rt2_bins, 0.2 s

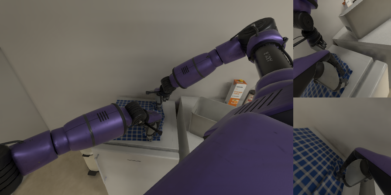R 743 -680 27, 0 0 -100, 83 -56 0, 0, tips 27 67 217, 29 98 218, 12 77 116, -17 73 103, -38 71 94. L 540 -446 28, 0 0 -100, -39 92 0, 7, tips 26 -58 218, 27 -106 220, 11 -76 130, -17 -70 116, -38 -68 104. Head -38 34. Camera 112 -54 730, 65 -51 -57, -61 -79 1

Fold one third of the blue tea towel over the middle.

0 128 128 129 128 128 128 255 128 126 129 128 129 129 127 129 132 128 127 130 128 128 131 128 128 128 128 128 128 255 129 117 125 130 140 124 128 129 124 128 128 125 129 127 125 128 128
